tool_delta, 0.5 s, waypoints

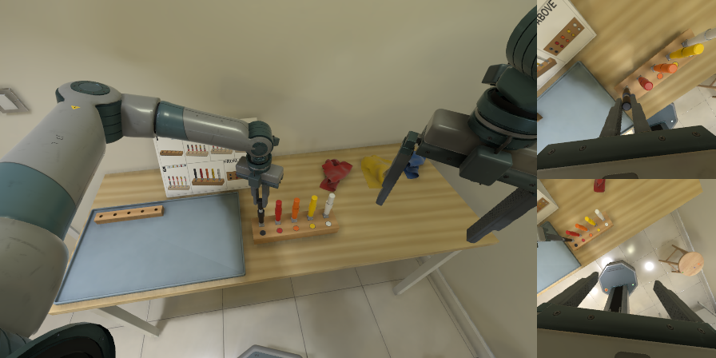R 259 327 215, 0 100 -1, 86 0 -51, 128. L -26 627 459, 0 100 0, 93 0 -36, 20. Base. Camera 815, 0 75 67, 100 0 0

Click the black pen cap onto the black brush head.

R500500500500500500500 L498500522500500500480 B500500500
